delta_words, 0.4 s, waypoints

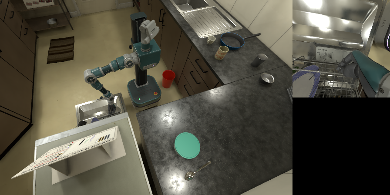R -394 1395 555, -17 50 -85, 10 86 49, 0, tips 15 53 121, 22 46 124, 6 53 125, -13 51 122, -22 50 108. Base. Camera 1729, 1 88 48, 100 -1 0

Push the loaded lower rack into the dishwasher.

R right 32 down 4 near 83 tipnear 1t506529480i497482490m499487494r500500499l494502501 B500500500
